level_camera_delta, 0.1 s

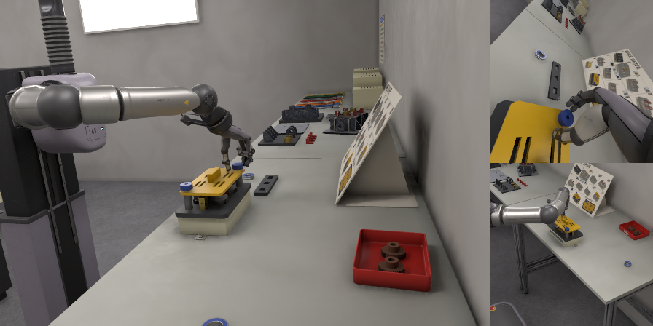R -40 267 1006, -1 100 -1, 76 2 65, 42, tips 13 12 104, 20 67 106, 6 66 105, -8 33 55. Base. Camera 380, -2 25 97, 100 8 0

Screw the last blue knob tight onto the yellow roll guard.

R501500500501438500499t500501500i500500500m500500500r500500500 B500500500
